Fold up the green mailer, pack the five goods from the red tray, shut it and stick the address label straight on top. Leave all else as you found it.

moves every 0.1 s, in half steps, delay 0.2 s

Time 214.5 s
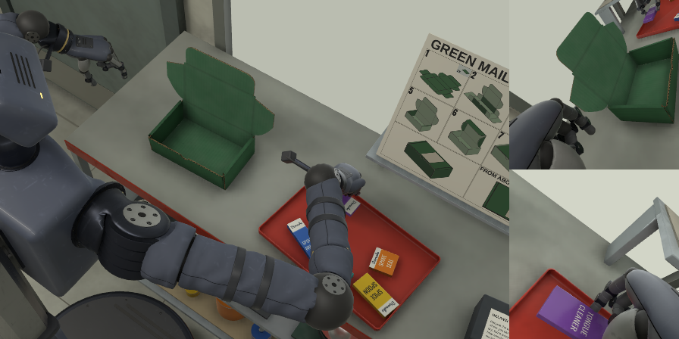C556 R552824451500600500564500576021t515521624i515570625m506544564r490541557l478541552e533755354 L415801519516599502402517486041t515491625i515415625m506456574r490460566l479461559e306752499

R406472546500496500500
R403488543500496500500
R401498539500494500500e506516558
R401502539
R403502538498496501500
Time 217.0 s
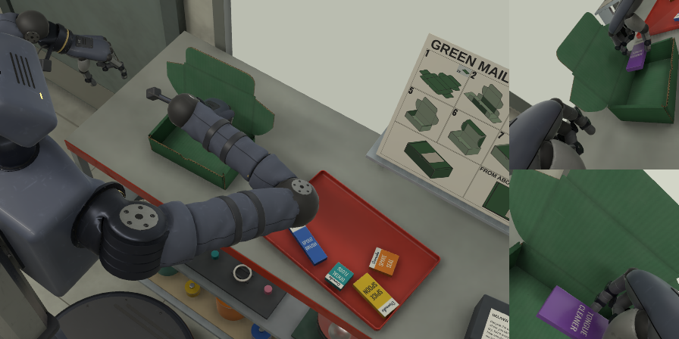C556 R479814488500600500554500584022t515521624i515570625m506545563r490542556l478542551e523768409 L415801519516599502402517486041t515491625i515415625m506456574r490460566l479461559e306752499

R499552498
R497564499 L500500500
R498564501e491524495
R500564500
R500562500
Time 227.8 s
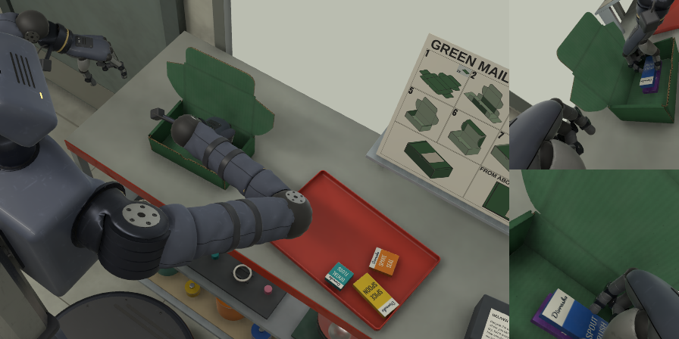C556 R479833488500600500554500584019t515523624i516568626m507545562r490543556l478542550e520776407 L415801519516599502402517486041t515491625i515415625m506456574r490460566l479461559e306752499

Rt500499500i500501500
R500500500t500498500i500502500
Rt500497500i500503500
Rt500496500i500504500
Rt500492500i500509500m500499505r500500503l500498504
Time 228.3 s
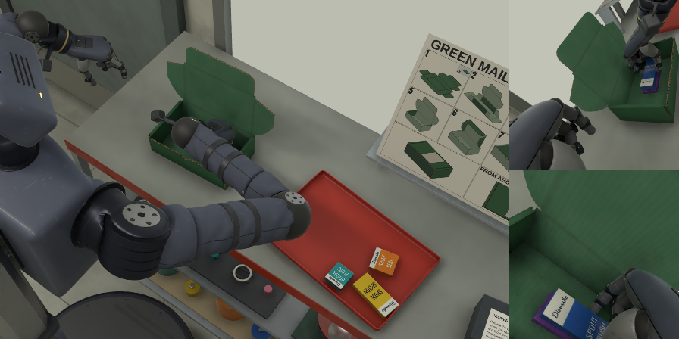C556 R479834488500600500554500584022t515521624i515570626m507545562r490543556l478542550e520777407 L415801519516599502402517486041t515491625i515415625m506456574r490460566l479461559e306752499

Rt500494500m500498507r500499504l500499503
Rm500499508r500498507l501498506
Rt500499500m500500506r500499504l500499503
Rm500500505r500500504
Rr500500502l500500502
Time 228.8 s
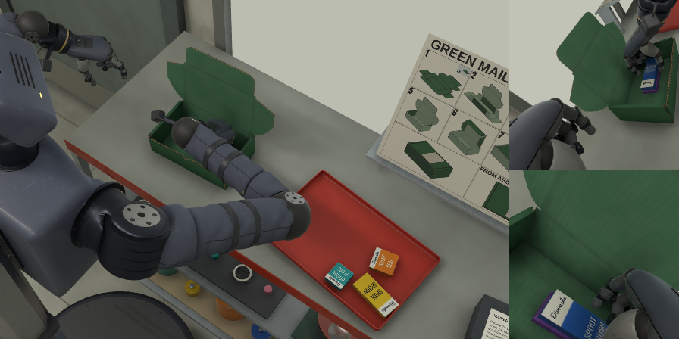C556 R479834488500600500554500584033t515514624i515580626m507543569r490541560l478540554e520777407 L415801519516599502402517486041t515491625i515415625m506456574r490460566l479461559e306752499

Rr500500502
Rr500500502
Rl501500502
R500498500r500499501
R502488499r500499501
R503472501
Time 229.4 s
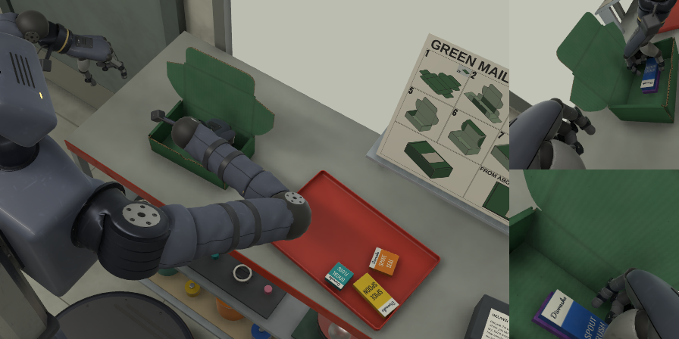C556 R479834488500600500554500584033t515513624i515580626m507543574r490541565l479539559e520777407 L415801519516599502402517486041t515491625i515415625m506456574r490460566l479461559e306752499

R501444502
R503422497e516464507
R514418481500504500500e523458493
R532430466498506501500t500499500i499501500
R553454445498506501500
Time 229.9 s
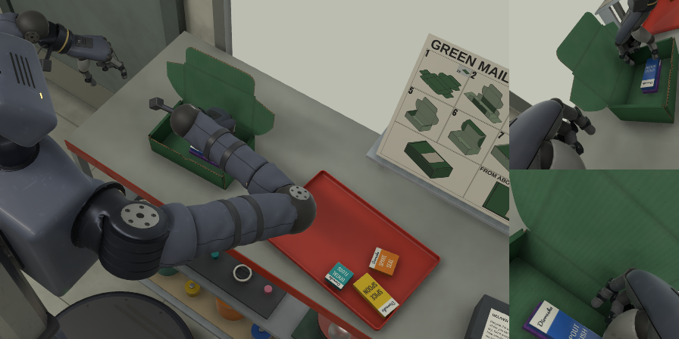C556 R480821488500600500554500584033t515513624i515580626m507543574r490540566l479539559e522772408 L415801519517599502402517486041t515491625i515415625m506456574r490460566l479461559e306752499

R570476427500506500500t500498500i500502500
R577490418500506500500t500499500e535474394
R577494418500506500500t500499500e528470390
R576496421500506500500e517470390
R573498424498508501500t500498500i500502500e511470390
